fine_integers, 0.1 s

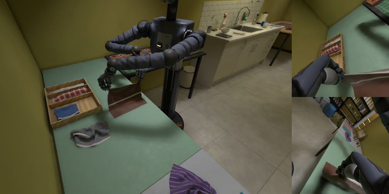R 330 -47 165, 18 1 -98, 40 91 8, 0, tips 10 53 122, 20 43 123, 3 56 129, -12 47 122, -28 49 109. L 577 -130 180, 1 6 -100, -7 100 6, 0, tips 14 -41 125, 20 -50 125, 5 -47 126, -13 -47 121, -28 -49 109. Base. Camera 1059 566 732, -63 -48 -61, -62 78 2
33040,-4681,16528,6150,28983,673,0,951,5278,12211,1998,4319,12291,282,5582,12857,-1218,4746,12188,-2751,4886,10872,57665,-13043,18001,-1032,31244,878,0,1407,-4123,12477,1985,-5002,12542,532,-4741,12563,-1280,-4743,12111,-2769,-4873,10945,0,0,0

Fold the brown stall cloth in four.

32692,-5757,15473,6151,29048,558,0,1793,7196,11240,1939,3357,11813,458,4189,12143,-1218,4741,12189,-2742,4883,10873,57312,-13996,16973,-1028,31254,812,0,1796,-6853,11253,1943,-3399,11882,508,-3965,12133,-1280,-4738,12112,-2760,-4870,10946,-21,-2,-1
